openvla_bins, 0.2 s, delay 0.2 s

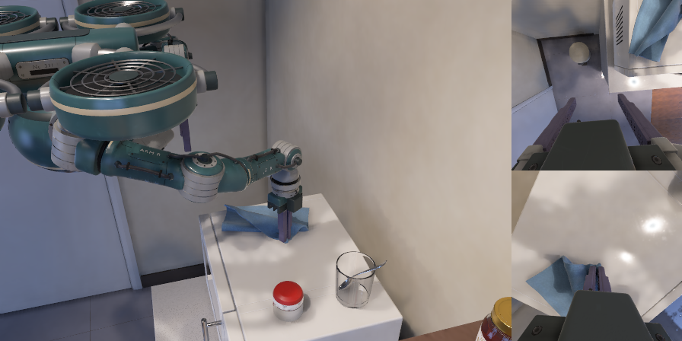R 72 161 1136, 3 85 53, -71 39 -59, 4. L -191 -85 1251, 3 84 53, 25 51 -82, 80. Camera 761, -3 -84 -53

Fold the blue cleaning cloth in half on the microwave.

130 110 123 128 117 113 8 128 128 128 128 128 128 255
